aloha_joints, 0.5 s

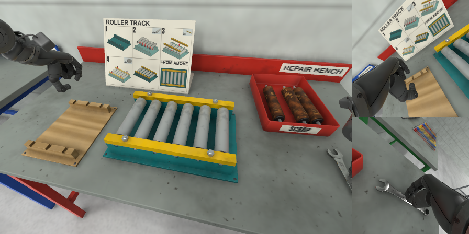R joints 121 61 -122 113 72 -103 140, 448 -399 23, 0 1 -100, -2 -100 -1, 0, tips 15 44 123, 24 50 125, 6 50 125, -10 40 63, -21 39 57. L joints 138 77 -113 100 86 -69 24, 520 428 172, 0 0 -100, -100 -1 0, 17, tips 17 -24 107, 17 -70 108, 7 -43 74, -10 -40 66, -21 -39 59. Torso joints 181. Base. Camera 162 18 457, 69 16 -71, 20 -98 -3
[2.416, 1.337, -1.979, 1.744, 1.505, -1.200, 0.425, 0.18, 0.017, -0.024, 0.107, 0.017, -0.070, 0.108, 0.007, -0.043, 0.074, -0.010, -0.040, 0.066, -0.021, -0.039, 0.059, 2.116, 1.056, -2.128, 1.964, 1.249, -1.791, 2.442, 0.00, 0.015, 0.044, 0.123, 0.024, 0.050, 0.125, 0.006, 0.050, 0.125, -0.010, 0.040, 0.063, -0.021, 0.039, 0.057, 0.181, 0.000, 0.000, 0.000]

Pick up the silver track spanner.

[2.416, 1.337, -1.979, 1.744, 1.505, -1.200, 0.425, 0.19, 0.018, -0.025, 0.107, 0.017, -0.070, 0.108, 0.007, -0.043, 0.075, -0.010, -0.041, 0.065, -0.021, -0.039, 0.059, 2.116, 1.057, -2.129, 1.964, 1.248, -1.791, 2.443, 0.35, 0.014, 0.008, 0.127, 0.021, 0.092, 0.128, 0.005, 0.038, 0.088, -0.010, 0.040, 0.063, -0.021, 0.039, 0.056, 0.181, 0.000, 0.000, 0.000]
